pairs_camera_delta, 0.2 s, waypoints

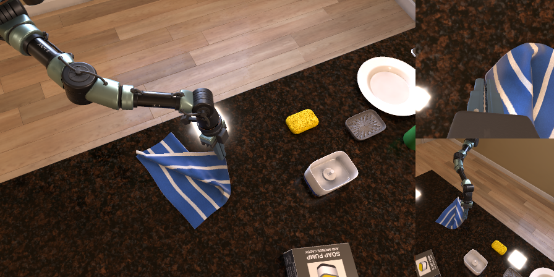R 43 51 1058, 23 58 78, -51 75 -41, 2. Camera 1941, 7 -44 -89

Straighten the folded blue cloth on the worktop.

position x=+0 y=+0 z=+1 rotation rx=-0.1 ry=+0.4 rz=+0.4 grip=+1
